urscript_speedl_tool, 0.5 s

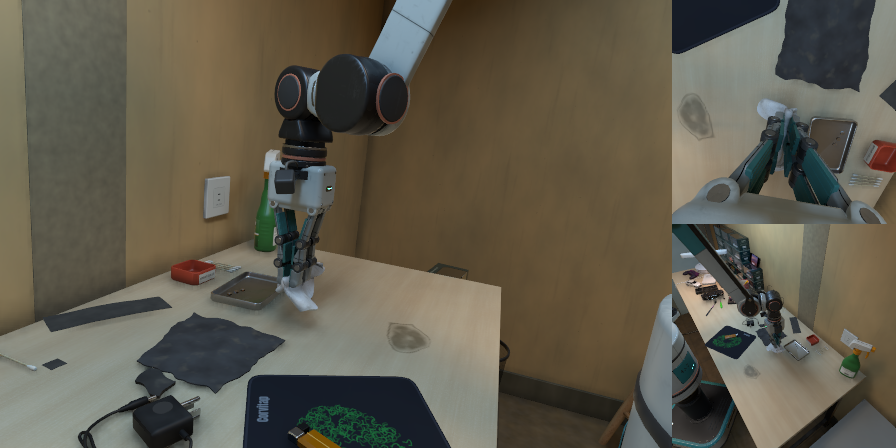R -39 217 648, 1 100 0, -91 0 42, 7. Camera 296, 2 21 98, 99 -10 0

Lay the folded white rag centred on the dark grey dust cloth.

speedl(in_tool([0.217, 0.051, -0.016, 0.00, 0.00, 0.00]), a=5)
rq_move(242)
